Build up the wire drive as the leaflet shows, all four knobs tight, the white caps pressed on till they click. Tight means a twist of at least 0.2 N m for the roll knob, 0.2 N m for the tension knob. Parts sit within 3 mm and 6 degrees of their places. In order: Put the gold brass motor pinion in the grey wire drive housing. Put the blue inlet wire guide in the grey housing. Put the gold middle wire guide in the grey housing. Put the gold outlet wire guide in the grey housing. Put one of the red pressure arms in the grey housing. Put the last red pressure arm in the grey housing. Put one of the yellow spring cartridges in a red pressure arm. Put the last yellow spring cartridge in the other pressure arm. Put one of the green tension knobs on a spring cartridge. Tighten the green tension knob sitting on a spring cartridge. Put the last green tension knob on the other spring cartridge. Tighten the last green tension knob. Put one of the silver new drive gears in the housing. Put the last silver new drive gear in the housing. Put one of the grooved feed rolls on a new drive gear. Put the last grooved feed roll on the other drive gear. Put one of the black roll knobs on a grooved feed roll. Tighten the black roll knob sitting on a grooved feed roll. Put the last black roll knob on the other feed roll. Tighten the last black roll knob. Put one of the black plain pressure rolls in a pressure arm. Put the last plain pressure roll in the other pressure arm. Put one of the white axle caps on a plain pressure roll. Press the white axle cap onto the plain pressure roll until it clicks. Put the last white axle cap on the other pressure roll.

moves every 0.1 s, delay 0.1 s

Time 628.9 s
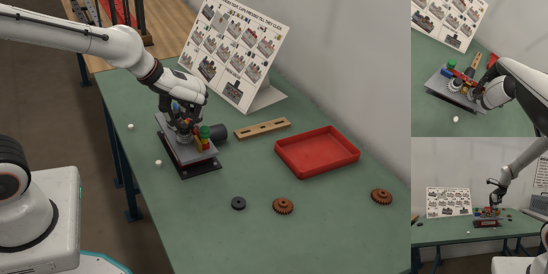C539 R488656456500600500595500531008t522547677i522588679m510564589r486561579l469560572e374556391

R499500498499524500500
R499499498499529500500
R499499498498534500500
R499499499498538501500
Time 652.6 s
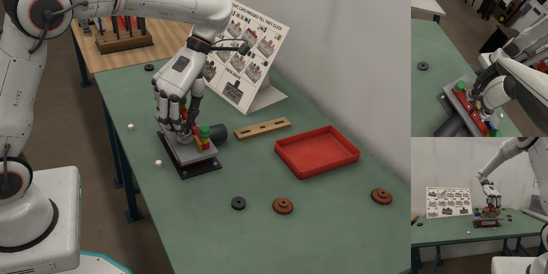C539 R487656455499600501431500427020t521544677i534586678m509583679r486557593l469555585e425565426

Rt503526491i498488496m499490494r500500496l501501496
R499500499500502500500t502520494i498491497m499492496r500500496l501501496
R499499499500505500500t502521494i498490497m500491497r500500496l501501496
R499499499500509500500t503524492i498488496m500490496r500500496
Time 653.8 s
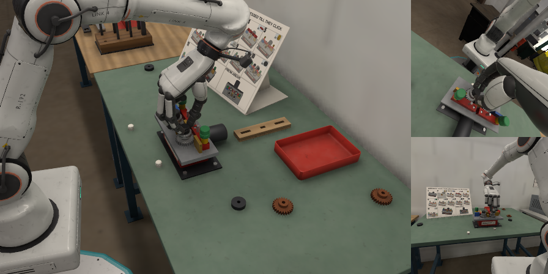C539 R487656455499600501407500462014t515548676i534583677m509584677r486559581l469559573e429567424

R498499500501515500500
R498499500501514500500t514526491r499502499
R498499500501511500500
R499499499501508500500
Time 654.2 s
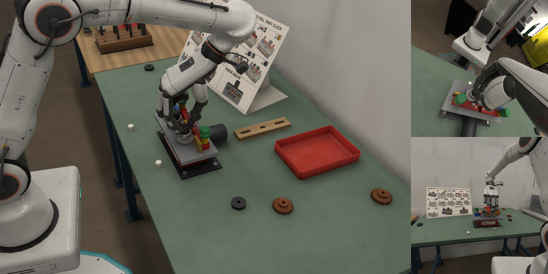C539 R487656456499600501402500481013t515548675i534584677m509582677r486561580l469559573e431567422

Rt515526491i497488496
hold
Rt517526491
hold
R498500498500503499500
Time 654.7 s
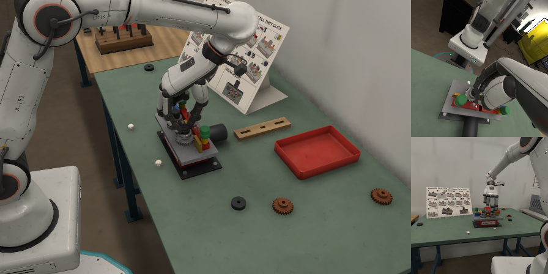C539 R487656456499600501401499486013t515548675i534584677m509581677r485561580l469559573e431566421

R498500498500505499500t518527490
R499499498500508500500
R499499498500511500500
R499499498501511500500
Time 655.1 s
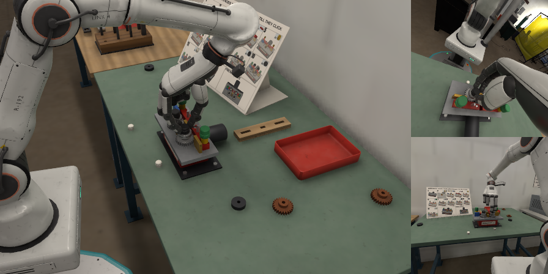C539 R487656456500600501400500494013t515549675i534584677m509581676r485561580l469559573e430566421

R499499497501510500500t520527490i497487495
R499499497500508500500
Rt520527490i497486495m499493497
hold
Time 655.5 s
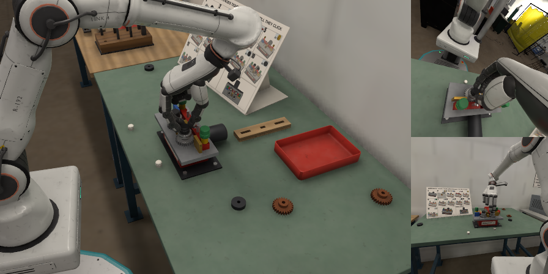C539 R487656457499600501400499505011t516549675i534585678m509578675r485561580l469559573e430566419

hold
Rt510514496i498492497m500498499
Rt499500500i500499500m501500500
Rt500499500i500501500m500501500
Rt501499500i500502500m500502500
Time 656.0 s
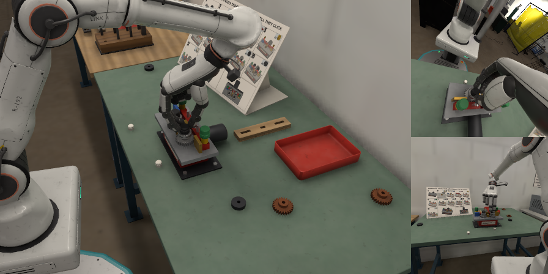C539 R487656457500600501400499506013t514547676i534585678m509578675r485561580l469559573e430566419

Rt502499500i500503500m500503500
Rt502498500i500503500m500504500
Rt503497500m500504500
hold
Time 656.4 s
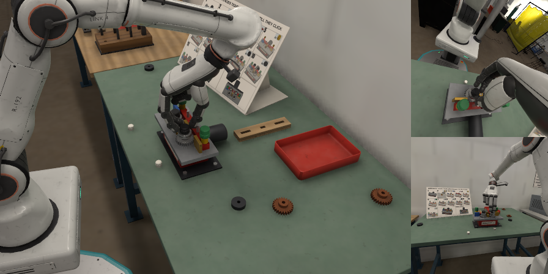C539 R487656456500600501400500506019t515544676i534589678m509581675r485561580l469559573e430566419

Rm501502501
Rt500501500
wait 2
R500492499500497500500t502498500i500502500m500507501r500500504l500500503
R500485499500494500500t503498500m500510501r500496508l500499505
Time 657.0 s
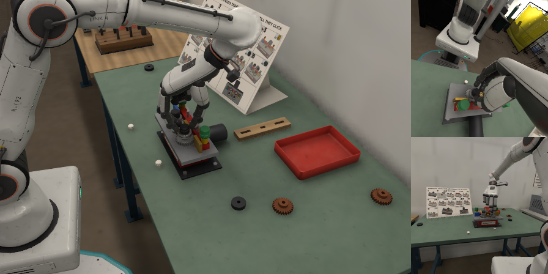C539 R487656456500600501400500506022t517544676i534589678m509584676r485561580l469559573e430566419

R500481498500491499500t503498501m500508502r500498505l501498505
R501481496500488500500t502499501i500501500m500502501r500498508l501497507
R502482494500486500500t502499501r500499507l501497505
R504485491500484500500l501498504
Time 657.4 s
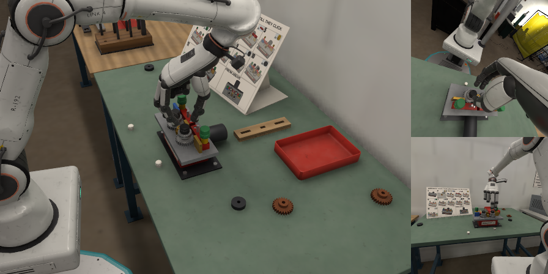C539 R487649455500600502400500493029t520541676i534591678m510593678r486558587l469557579e429565419

R508490486499483500500l501500503
R514497480499483500500r500500501
R518504477499483501500
R520506475499483501500
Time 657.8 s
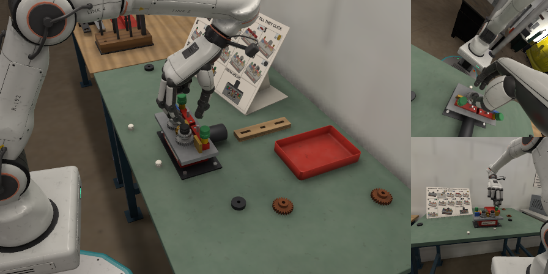C539 R491644449500600502405501468030t521541677i534592678m509592678r486557593l470555584e429565420

R521506475499483500500
R521505475499483499500
R521505475499483499500
R521505474499483499500
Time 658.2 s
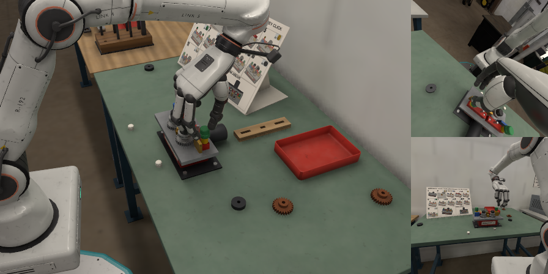C539 R500647439499600502416500445030t521541677i534592678m509592678r486557593l470556585e433567420

R522506473499483499500
R521509473499483499500
R518519475499483499500
R515530478499483499500
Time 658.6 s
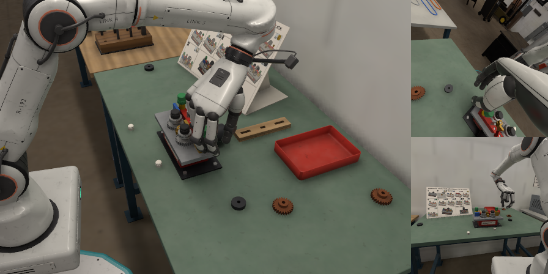C539 R510650427498600502433500426030t521541677i534592678m509592678r486557593l470556585e434568418

R514537479499483499500
R512537480500483499500
R511534481500485499500
R509528483500488498500
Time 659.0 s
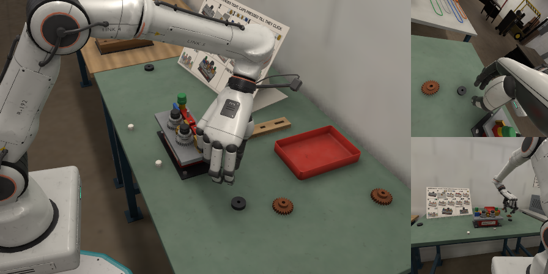C539 R517665418497600501454500411030t521541677i534592678m509592678r486557593l470556585e436568417

R506520487500491498500
R503513492500494499500
R501506496500497499500
hold
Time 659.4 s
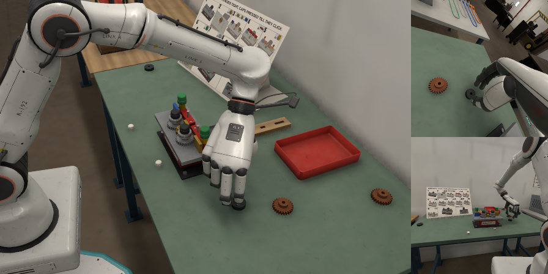C539 R520675413498600501468500405030t521541677i534592678m509592678r486557593l470556585e437569416

hold
hold
Ri500501501
Rt500494501i499509502m499495497
Rt500477503i497527504m498478480
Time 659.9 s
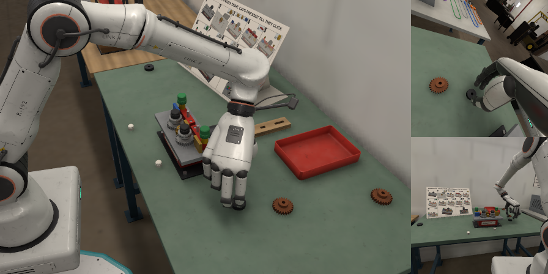C539 R520676412499600501468500405030t521540677i534593678m509592677r486557593l470556585e436569416

Rt500458501i495542501m498469453
Rt501455498i493543497m500476444
Rt500467495i492528494m501494459
Ri493513496m501500479
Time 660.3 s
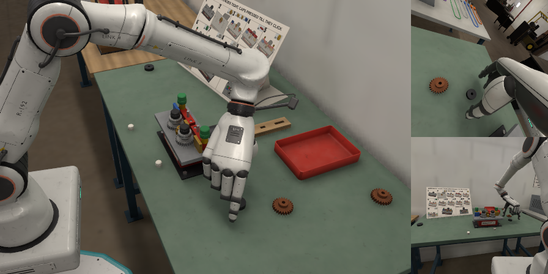C539 R520676412499600501468500405085t522494678i527641679m508559622r486557593l470556585e436569416

Rm501500492
Rm501501493
hold
hold
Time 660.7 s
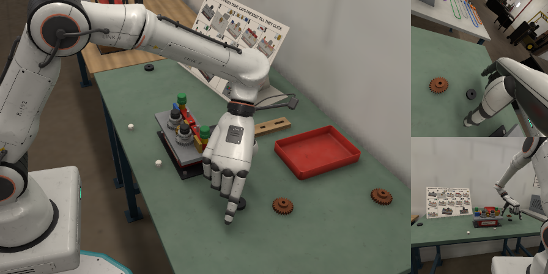C539 R520676412499600501468500405099t521485675i522648676m509561607r486557593l470556585e436569416

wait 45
R499500499t500507502i499492502
R499501499t500514502i499486502
Rt501517501i500483501
R499501500t500512500i500488500
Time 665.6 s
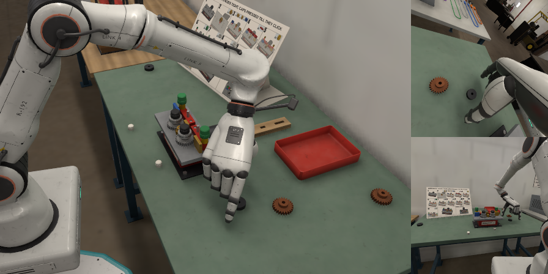C539 R520676412499600501468500405083t521495677i521636678m509562605r486557593l470556585e436569416

R500501500t500510500i500490500
R500501499t500512500i500488500
R500501499t500513500i500488500
R499502500t500511500i500489498
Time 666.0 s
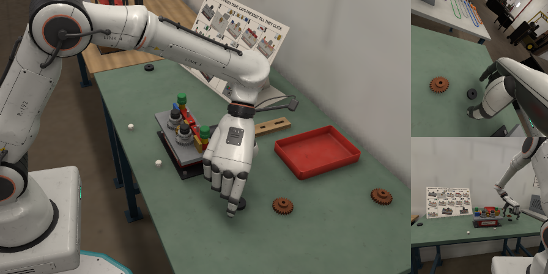C539 R520677412499600501468500405059t521511677i521620678m509562605r486557593l470556585e437569417

R500503500t500509497i500488488
R500503499t500509490i501488481
R500503499t501510483i502491482
R499502499t500506487i501497491
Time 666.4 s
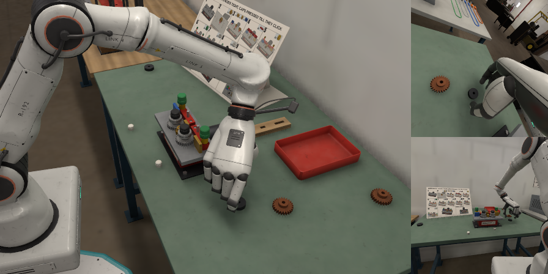C539 R521678412499600501468500405036t522525670i522603662m509562605r486557593l470556585e438569417

R499502499t501503492i501499497
R499503500t501506495i500497499
R499503500t501503495i500499500
R499503500
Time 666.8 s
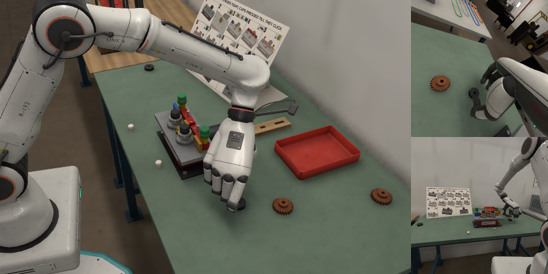C539 R521680413499600501468500405027t523532657i523600656m509562605r486557593l470556585e438570417

R499501499
Ri500501500
hold
hold
R499501500
